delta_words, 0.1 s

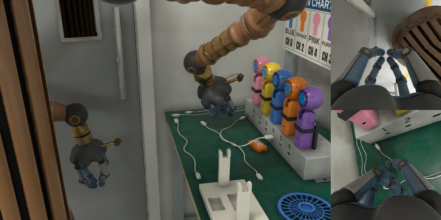R 222 527 1243, 47 81 36, -64 59 -50, 0, tips 0 35 114, 12 0 179, 0 -7 139, -12 0 179. L -275 716 1074, 13 99 9, 82 -6 -57, 16, tips 0 18 179, 18 0 178, 0 -18 179, -17 0 178. Base. Camera 1386, -1 38 93, 100 4 0

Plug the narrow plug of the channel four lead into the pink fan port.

R right 25 down 10 away 24 ccw 1t500499507i499500500m500494490r500500499 L right 0 tipaway 0 close 1t500500500i500500500m500500500r500500500
